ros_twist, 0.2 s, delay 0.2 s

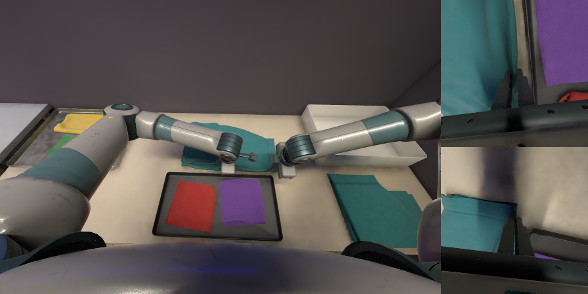R 454 -228 27, 23 0 -97, -97 1 -23, 4. L 459 -19 25, 23 0 -97, -97 1 -23, 11. Base. Camera 127 0 670, 56 2 -83, 3 -100 0

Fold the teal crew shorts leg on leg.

right_twist: {linear: {x: 0.007, y: -0.002, z: 0.000}, angular: {x: -0.02, y: 0.00, z: 0.00}}
right_gripper: {position: 0.003}
left_twist: {linear: {x: 0.007, y: 0.000, z: 0.001}, angular: {x: 0.00, y: 0.00, z: 0.00}}
left_gripper: {position: 0.006}
cmd_vel: {linear: {x: 0.000, y: 0.000}, angular: {z: 0.00}}
